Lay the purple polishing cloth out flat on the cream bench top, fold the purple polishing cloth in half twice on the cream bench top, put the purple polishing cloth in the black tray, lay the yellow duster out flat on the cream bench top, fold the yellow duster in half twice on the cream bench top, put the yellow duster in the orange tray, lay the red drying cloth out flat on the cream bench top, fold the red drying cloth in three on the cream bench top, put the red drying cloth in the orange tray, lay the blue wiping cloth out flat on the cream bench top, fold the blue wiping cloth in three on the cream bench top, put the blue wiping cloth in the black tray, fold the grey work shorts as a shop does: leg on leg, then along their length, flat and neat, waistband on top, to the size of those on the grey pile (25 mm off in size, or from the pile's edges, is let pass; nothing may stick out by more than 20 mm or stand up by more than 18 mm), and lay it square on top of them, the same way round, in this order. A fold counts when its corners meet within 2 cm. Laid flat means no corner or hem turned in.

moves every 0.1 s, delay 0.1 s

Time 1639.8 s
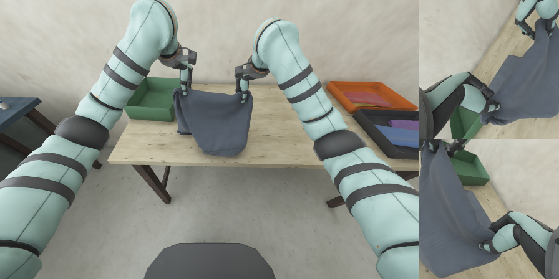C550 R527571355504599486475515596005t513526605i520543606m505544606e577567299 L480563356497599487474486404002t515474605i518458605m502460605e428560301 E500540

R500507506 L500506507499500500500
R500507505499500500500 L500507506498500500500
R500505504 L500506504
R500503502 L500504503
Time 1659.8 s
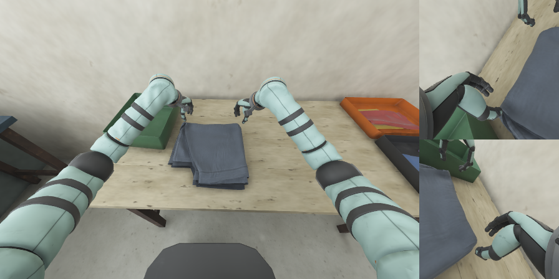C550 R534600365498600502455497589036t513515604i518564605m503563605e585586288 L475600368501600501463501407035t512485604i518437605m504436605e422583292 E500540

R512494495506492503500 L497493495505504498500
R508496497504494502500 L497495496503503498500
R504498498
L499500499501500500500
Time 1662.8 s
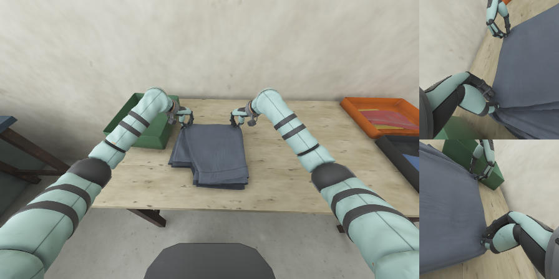C550 R530613364501600500429501571001t513533603i518547604m503548604e582588288 L474612366500600500429500430013t513473604i518448605m504448605e420586290 E500540

R500504499t500497501 L500504499
R500504499 L500504499
R500504499m500501501 L500504499
R500504499 L500504499
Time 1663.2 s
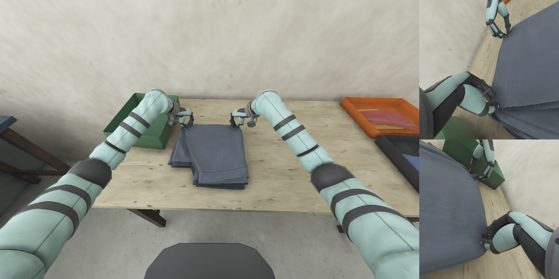C550 R530614364501600500429501571004t513532604i518548605m503548604e582589288 L474614366500600500429500430013t513474604i518448605m504448605e420587290 E500540

R500503499 L500504499
R500502499 L500504499
R500502499 Lm499500501
hold
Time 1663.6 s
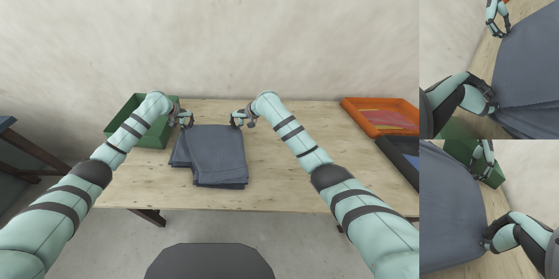C550 R530615364501600500429501571004t513531604i518548605m503549605e582589288 L474615366500600500429500430013t513474604i518448605m504448605e420587289 E500540

hold
Lt500500501
R500496500 L500496499
R500488501 L500487500
R500483501 L500481500
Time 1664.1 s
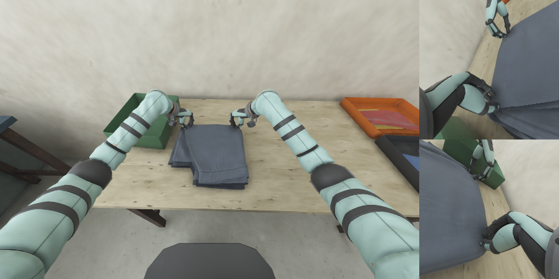C550 R530613365501600500429501571005t513531604i518548605m503549605e582589288 L474614366500600500429500430013t513474605i518448605m503448606e420587289 E500540

R500480501 L500479499
R500485500t500497500i500503500m500503500 L500484498t500500499
R500493499t500496500i500504500
R500503499m500503500 L500503499
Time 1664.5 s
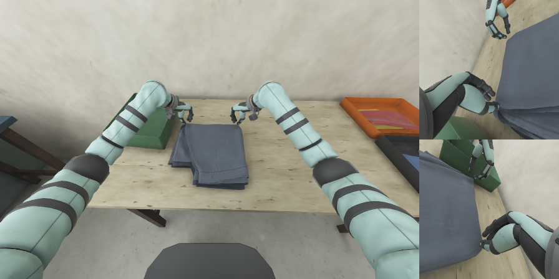C550 R530606365501600500429501571008t513529604i518550605m503550605e582585290 L474606366500600500429500430013t513473605i518448605m503448606e419584291 E500540

hold
hold
hold
hold
R500497499 L499499499
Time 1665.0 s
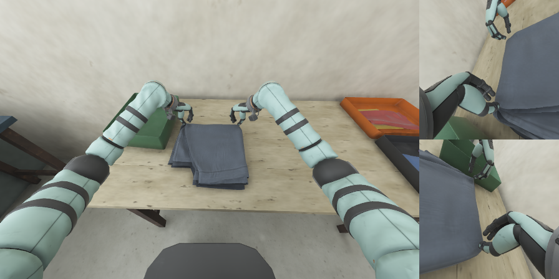C550 R530607365501600500429501571013t513527604i518552605m503552605e582586290 L474607366500600500429500430013t513474604i518448605m503448606e419584291 E500540

R500495499 L499498499
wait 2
R500500499
hold
R501500499 L500499498501500500500
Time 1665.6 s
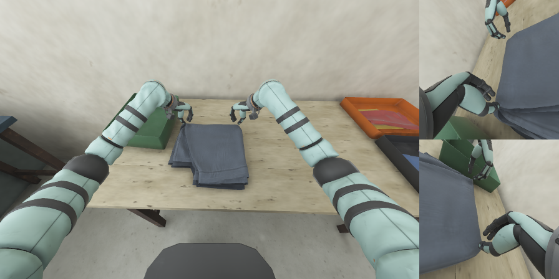C550 R530606365501600500429501571013t513527604i518552605m503552605e582585290 L474606366500600500429500430013t513474604i518448605m503448606e419584291 E500540

R505499497501500501500 L500496492501499500500
R509497494502501502500 L499491486502497499500
R513494492503501503500 L499485480503496497500
R516493490503500503500 L498482475503496497500
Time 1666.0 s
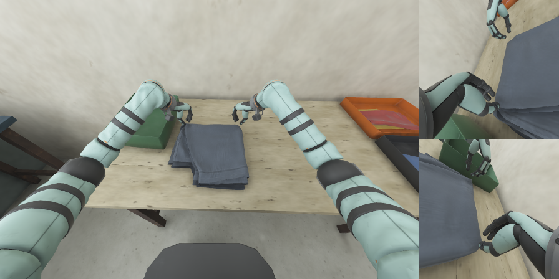C550 R533605364499600502430498571013t513527604i518552605m503552605e585586289 L474603362501600503431503428013t513474604i518448605m503448606e417584289 E500540

R517494488504500503500 L496483472503496497500
R517497486504500504500 L494487472504495496500
R516501482504500504500 L490494471504496497500
R515504479504500504500 L487500470503497497500
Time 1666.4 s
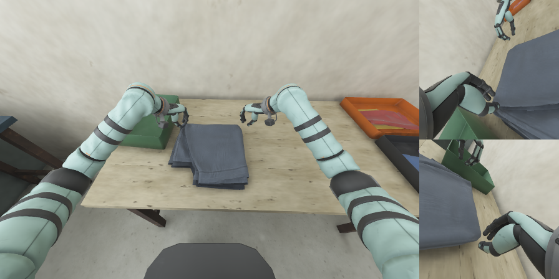C550 R540602359493599508430489571013t513527604i518552605m503552605e593589283 L472596350506599510437511424013t513474604i518448605m503448606e408587284 E500540

R514506478504500504500 L486503469503496497500e480513475
R513507478504500504500 L486505469503496497500
R513506478504499505500 L486504469503497497500
R513506477503499505500e511514473 L486503468503497497500
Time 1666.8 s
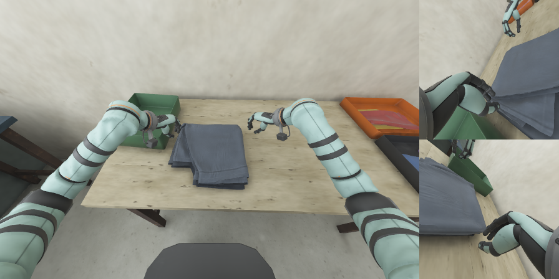C550 R546604350487598515431480570013t513527604i518552605m503552605e601595272 L466597337510598516442519421013t513474604i518448605m503448606e398593273 E500540

R513507477503500504500 L486504468503496498500
R513508478504500504500 L485505469503496498500e485510468
R513508479504500504500 L483508474503497497500
R511509479504500504500 L480512480503497497500m501500500
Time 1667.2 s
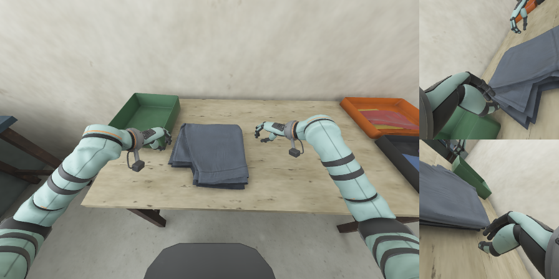C550 R552607340480596521433471568013t513527604i518552605m503552605e606601258 L460598324513597522447525419013t513474604i518448605m503448606e390597259 E500540

R507509479504500504500 L476515487504496498500
R504510479504500504500 L474518492505496498500
R504510479504500504500 L473520493505496497500
R504510479503500504500 L473520493505496497500
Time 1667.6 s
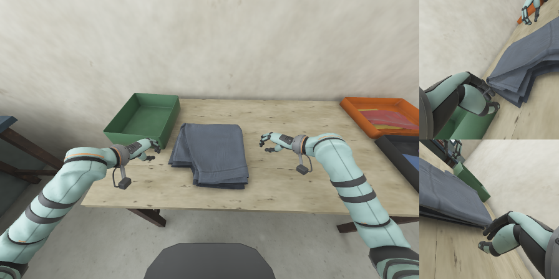C550 R555611331474593527435463566013t513527604i518552605m503552605e608606245 L449605319516594529453533418013t513474604i518448605m504448606e386601240 E500540

R504510479503500504500e495510471 L473520493505496498500e503507459
R504509481504500504500 L475519493505496498500
R504508484503500503500 L479516495504496498500
R503506488502499502500 L486511496503497499500
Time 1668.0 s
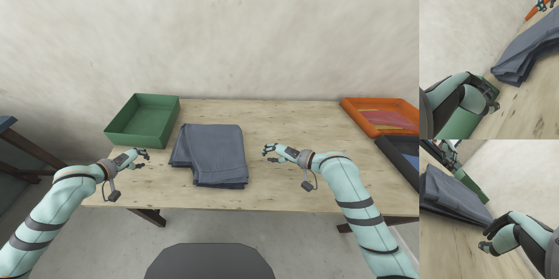C550 R556614323469589532438455564013t513527604i518552605m503552605e606611232 L438613317518591537459541418013t513474604i518448605m504448606e386604222 E500540

R501503494 L493506498
R500503498500500500500 L498504499
hold
hold
hold
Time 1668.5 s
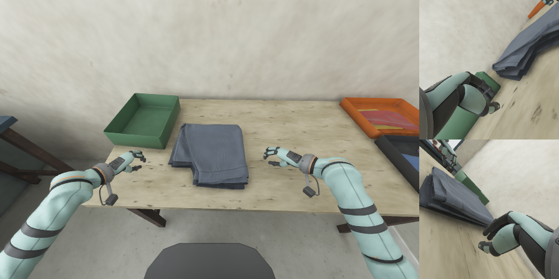C550 R557615321468589533438454563013t513527604i518552605m503552605e606611227 L435615316517590539461543418013t513474604i518448605m504448606e387604217 E500540

hold
R500503499 L500502500
R500503500 L501503500
R500503500
hold
L500501499
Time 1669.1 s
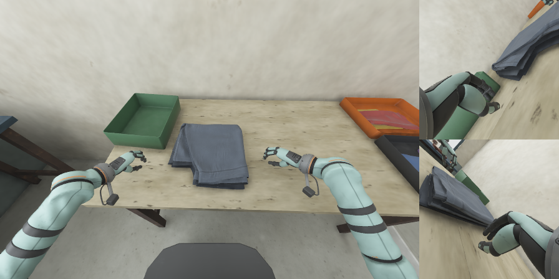C550 R557616321468589533438454563013t513527604i518552605m503552605e605611227 L435615317517590539461543418013t513474604i518448605m504448606e387605217 E500540

hold
B496499500
B485495499
B471490498
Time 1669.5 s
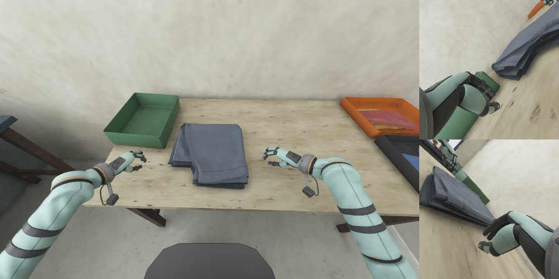C550 R557616321468589533438454563013t513527604i518552605m503552605e605611227 L435616316518591538461542418013t513474604i518448605m504448606e387604217 E500540

B459486497
B453484497
R501500498 B454484497
B462486498
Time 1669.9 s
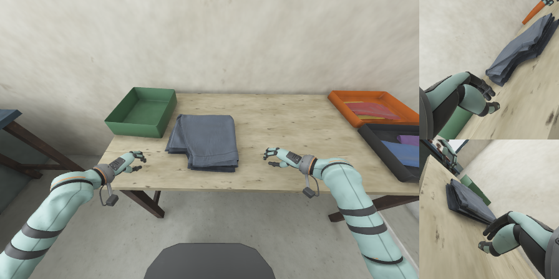C550 R557616321468588534438453563013t513527604i518552605m503552605e604612231 L435615317517590539461543419013t513474604i518448605m504448606e386605220 E500540

B475491499
hold
hold
hold
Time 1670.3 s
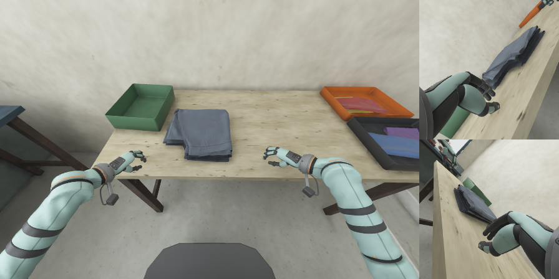C550 R557615322468588534438453563013t513527604i518552605m503552605e605611228 L435615317517590539461543419013t513474604i518448605m504448606e387605218 E500540

hold
hold
R496500500501499501500t500496501i500504500m500504500 L506499498501500500500t500503500i500496500m500497500
R489499505502497503500t500490501i500510500m500510500 L512499499502501499500t500509500i500491500m500491500
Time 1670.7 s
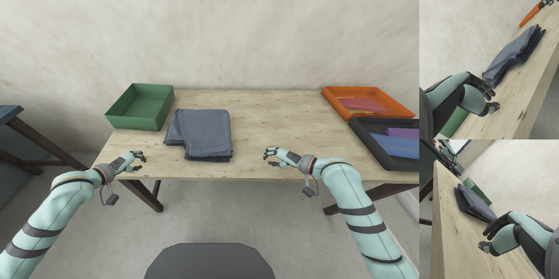C550 R556615322467588534438453562015t513526604i518553605m503553605e605612228 L436615317518590539461543419015t513474604i518447605m504447606e388605218 E500540

R483501508503495504500t500485500i500515500m500514500 L517500499503502498500t500514500i500486500m500486500
R479501509504494505500t500486500i500514500m500513500 L521498499504502498500t500514500i500486500m500486500
R477500509505493505500i500508500 L523497499504502498500
R476499510505493505500 L523497499504502497500t500505500
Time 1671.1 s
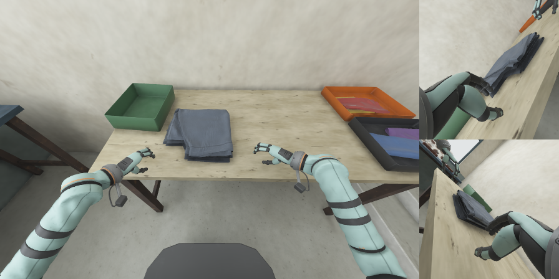C550 R548615325459584535436446555044t513512605i518568605m503568606e602613232 L444613316521588543460548422042t513488604i518433606m504433606e391608218 E500540

R477500510505494505500i500501500e483508515 L523498499505502497500
R477501509504494506500 L524498498505502498500
R477500509504493506500 L524498498504503498500
R478500509505493505500 L523499500504503497500
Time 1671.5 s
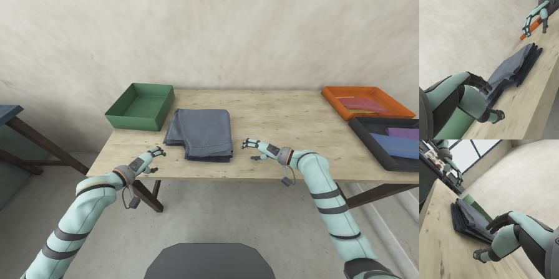C550 R537614330449578535436438545048t513509605i518570605m503570605e596616238 L454611316525584548459554426048t513491604i518430605m504430606e398614219 E500540

R483501506503496503500 L523501503504502497500
R489501503501499501500 L524503505504502498500
R493501502501500501500 L524503506503503498500
R495501502 L523503507503503498500e517508509
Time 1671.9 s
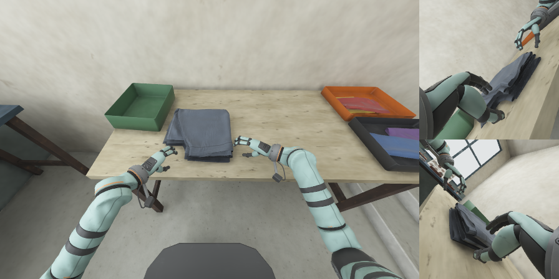C550 R530614332444575535436434539048t513509605i518570605m503570605e591617243 L465612318530580552459560431048t513491604i518430605m504430606e406618222 E500540

R496501502 L523504507503503498500
R496501502 L524503507503503498500
R496502502 L525503507503503498500
R496502502 L525504506503502498500
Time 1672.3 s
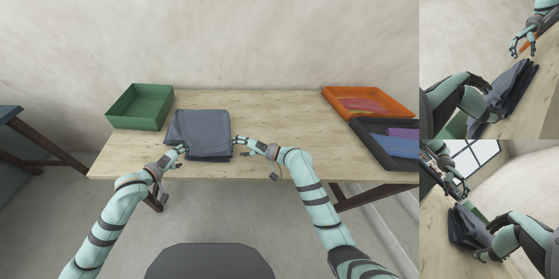C550 R528614334443574536437433539048t513509605i518570605m503570605e589618244 L476613322534577554458564436048t513491604i518430605m504430606e413622226 E500540

R496501502 L520503505503502498500
R497501501 L514501503
R498501500 L507501501501501499500
hold
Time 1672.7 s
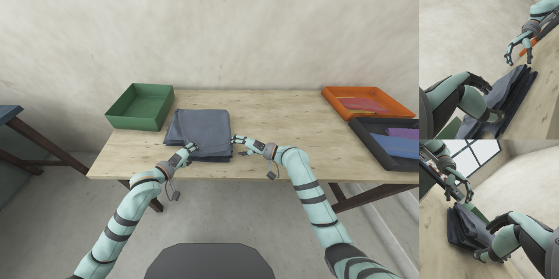C550 R527615335443574536437433539048t513509605i518570605m503570605e588618245 L484614324537574555457567439048t513491604i518430605m504430606e419623230 E500540

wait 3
R500500499
L499500499
R500500499
L499500499
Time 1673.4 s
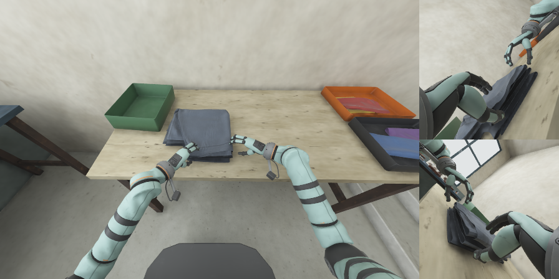C550 R527615335444574536437433539048t513509605i518570605m503570605e588618246 L484614324538574555458567439048t513491604i518430605m504430606e419623230 E500540

R500500499
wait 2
R498501500
R496501500
R494500501
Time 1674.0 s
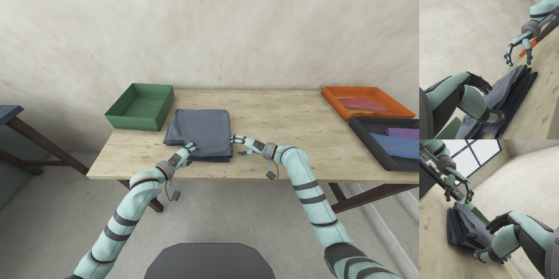C550 R526615335444574536437433539048t513509605i518570605m503570605e588618246 L484613324538574555458567439048t513491604i518430605m504430606e419623230 E500540

R493500502500499500500
R492501502
R491501502
R491501502
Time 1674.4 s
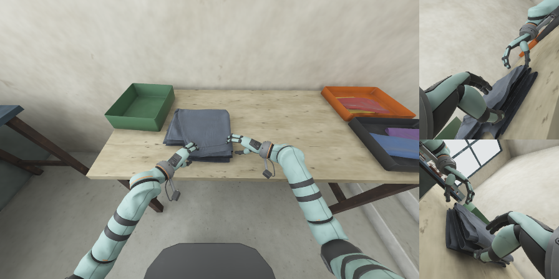C550 R523615336443574535436433538048t513509605i518570605m503570605e586618247 L484613324538574555458567439048t513491604i518430605m504430606e419623230 E500540

R492501502
R492501502e492502504
R492501502
R491502502500500500500
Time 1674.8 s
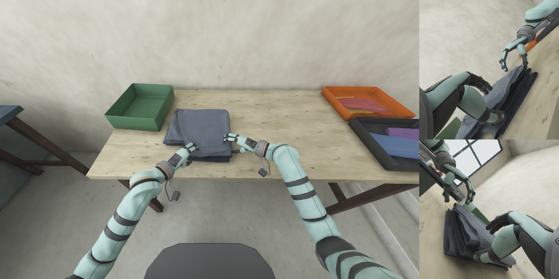C550 R519615337443575535436433538050t512507605i518570605m503570605e583618249 L484613324538574555458567439048t513491604i518430605m504430606e419623230 E500540

R491502503t500503500
R492502502
R494502501t500504500
R496502500
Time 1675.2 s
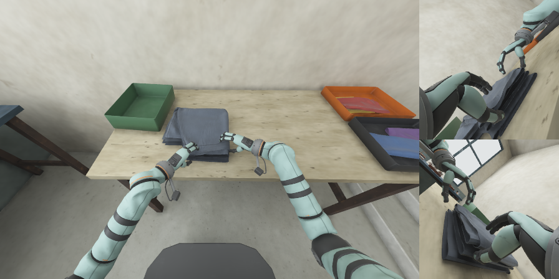C550 R517615338444575535436434539050t512507604i518570605m503570605e581619251 L484613324538574555458567439048t513491604i518430605m504430606e419623230 E500540

R497502500t501504500
Rt501504500
Rt501504500
Rt501504500
R499500499t501504500
R500499499t501504500
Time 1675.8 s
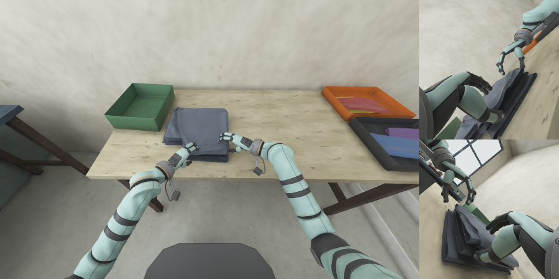C550 R516615338444575535436434539049t512508604i518570605m503570605e581619251 L484613324538574555458567439048t513491604i518430605m504430606e419623230 E500540

R501497499t501504500
R502496498
R502497498t501502500
Rt500498500
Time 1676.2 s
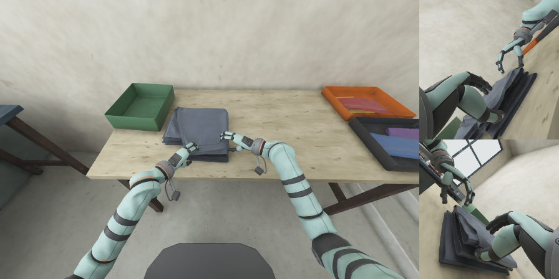C550 R517613338443575535436433538046t513511604i518570605m503570605e582618251 L484613324538574555458567439048t513491604i518430605m504430606e419623230 E500540

hold
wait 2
R499501499t500499500
R497501500
R496501501
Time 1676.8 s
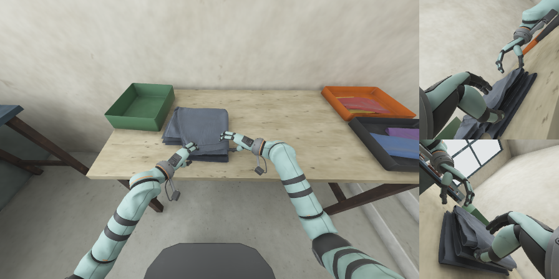C550 R517613338443575535436433538048t513509604i518570605m503570605e582618251 L484613324538574555458567439048t513491604i518430605m504430606e419623230 E500540

R495501502
R495501502
R494501502500500501500
R493501502
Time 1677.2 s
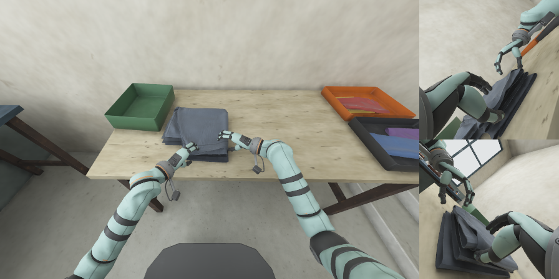C550 R515613339443575535436433538050t512507604i518570605m503570605e581618253 L484613324538574555458567439048t513491604i518430605m504430606e419623230 E500540

R493502502t501502500
R494502502t501503500
R496502502
R497502501t502503501
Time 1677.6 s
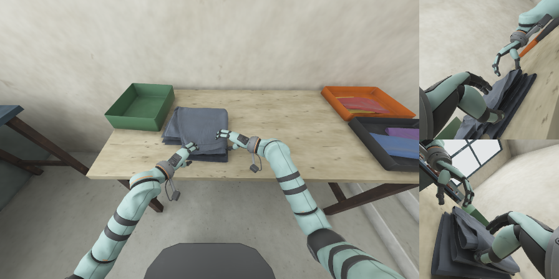C550 R513613340443575535436433539050t512507604i518570605m503570605e579618254 L484613325538574555458567439048t513491604i518430605m504430606e419623230 E500540

hold
Rt502503501
hold
Rt502502500
hold
R498498500500501500500t502502500
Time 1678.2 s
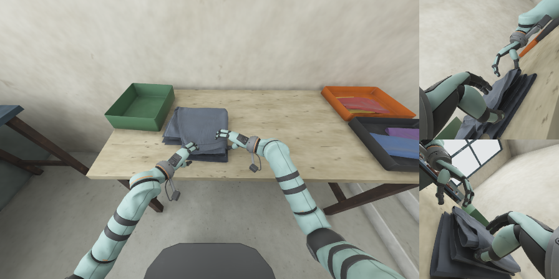C550 R512613340443574535436433539048t512509605i518570605m503570605e579618254 L484613324538574555458567439048t513491604i518430605m504430606e419623230 E500540

R497495500
R498496499t501500500
R500499499t499499500
Rt499498500
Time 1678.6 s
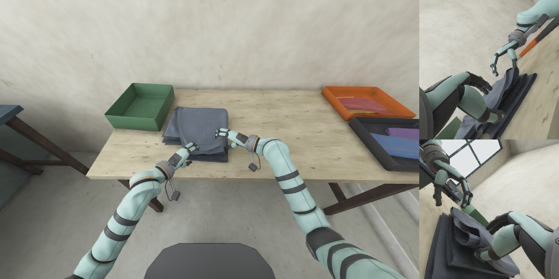C550 R512611340443575535437433539046t514511605i518570605m503570605e579618254 L484613324538574555458567439048t513491604i518430605m504430606e419623230 E500540

hold
hold
R502502498t500502500i500497500m500496500
R503503497t500504500i500495500m500495500
R504503497i500495500m500495500
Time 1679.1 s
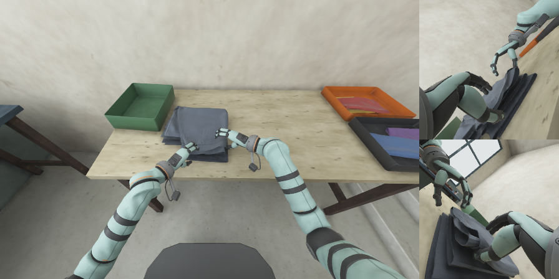C550 R512611340443575535437433539047t513509605i518569605m503569605e579618254 L484613324538574555458567439048t513491604i518430605m504430606e419623230 E500540

R504503497t500504500i500495500m500495500
R503503497t500504500i500495500m500495500
R504503497t500505500i500495500m500495500
R504504497t500505500i500495500m500494500
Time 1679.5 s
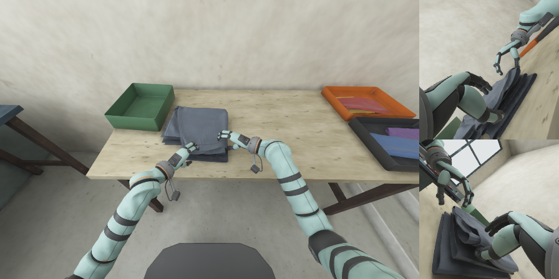C550 R514612339443575535437433539036t513513605i518562605m503562605e580618253 L484613324538574555458567439048t513491604i518430605m504430606e419623230 E500540

R503504497t500506500i500495500m500494500
R503504497t500506500i500495500m500494500
R502504497t500506500i500495500m500494500
Rt500506500i500495500m500494500
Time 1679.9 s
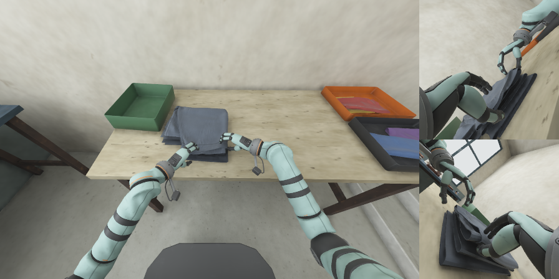C550 R515614338443575535437433539023t513520605i518556605m503555606e581619251 L484613324538574555458567439048t513491604i518430605m504430606e419623230 E500540

R500501499t500506500i500495500m500494500
Rt500507499i500495500m500494499e497501500
Rt500507499i500495500m500494499
Rt500507500i500494500m500494500
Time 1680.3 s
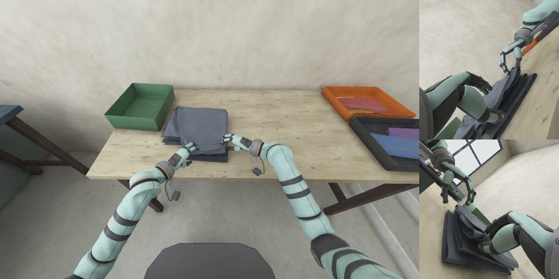C550 R515614338443574535437433539011t513526605i518550606m503548606e581619250 L484613324538574555458567439048t513491604i518430605m504430606e419623230 E500540

Ri500494500m500494500
Rt500507499i500493499m500493499
Rt500507499i500492498m500493499
Rt500507498i500495498m501496498
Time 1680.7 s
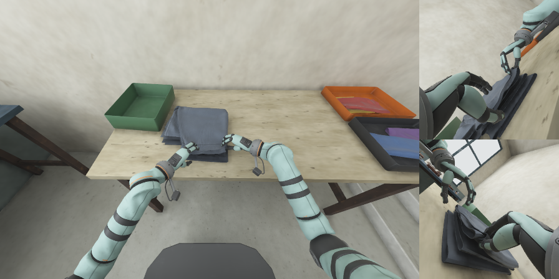C550 R515614338443574535437433539004t513528606i518546606m503544607e580619250 L484613324538574555458567439048t513491604i518430605m504430606e419623230 E500540

Rt501515495i499492497m501494496
Rt502524492i498487495m501491495
Rt502528489i497483493m501489494
hold
R500498499t502529489
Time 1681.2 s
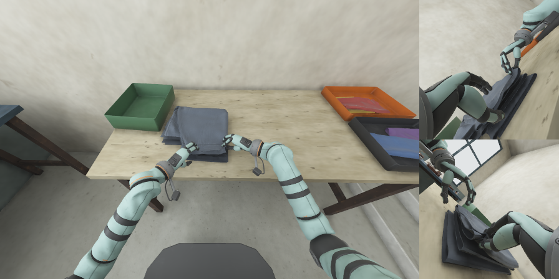C550 R516614338443575535437433539002t513529606i519543606m502543607e580619250 L484613324538574555458567439048t513491604i518430605m504430606e419623230 E500540

R501494500501499500500m502488494
R501492500
R500491500
R500490500i497483492
